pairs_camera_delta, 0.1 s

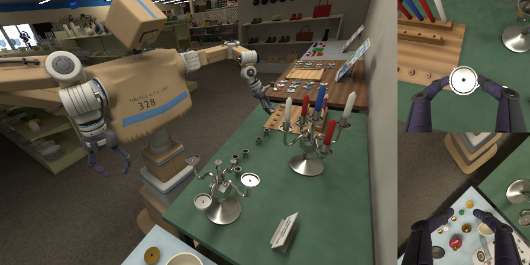R -254 120 581, 13 84 52, 98 -18 5, 36, tips 0 -27 146, 0 26 146. L 390 -124 1050, 57 78 26, -37 53 -76, 47, tips 0 32 146, 0 -32 146. Base. Camera 637, -12 -84 -53

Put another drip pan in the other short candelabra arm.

R: position x=+0 y=+0 z=+0 index index_x=+0 index_y=+1 index_z=+0 | L: position x=-27 y=+16 z=-39 rotation rx=+0.7 ry=+4.6 rz=+3.0 grip=-15 thumb thumb_x=+0 thumb_y=-9 thumb_z=-2 index index_x=+0 index_y=+13 index_z=-3
